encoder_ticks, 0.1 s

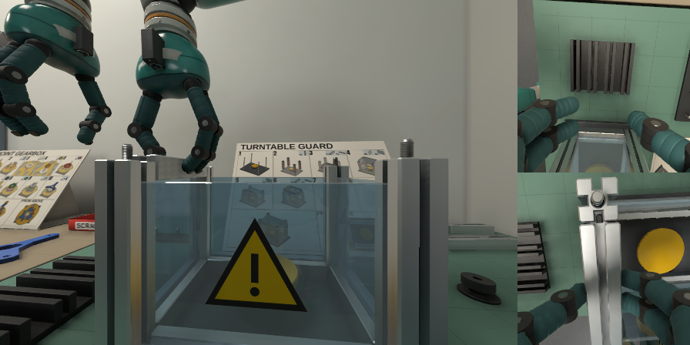R joints 139 21 -84 79 -62 89 -4, 400 133 191, 0 -4 -100, 0 -100 4, 23, tips 0 -20 145, 12 20 146, -12 20 146. L joints 135 95 -88 115 -62 99 50, 399 300 236, -1 0 -100, 100 0 -1, 43, tips 0 31 145, 12 -30 146, -12 -30 146. Torso joints 422. Base. Head 6 0. Camera 191 9 177, 100 10 0, 10 -100 0
3628,2286,1095,2942,1338,3060,1998,23,0,-20,145,12,20,146,-12,20,146,3588,3127,1044,3359,1344,3175,2618,43,0,31,145,12,-30,146,-12,-30,146,422,0,0,2048,2112,2049

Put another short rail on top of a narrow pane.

3623,2286,1093,2946,1335,3055,2001,9,0,4,133,12,-2,138,-12,-1,138,3588,3127,1044,3359,1344,3175,2618,44,0,31,145,12,-29,146,-12,-29,146,422,0,0,2048,2111,2049
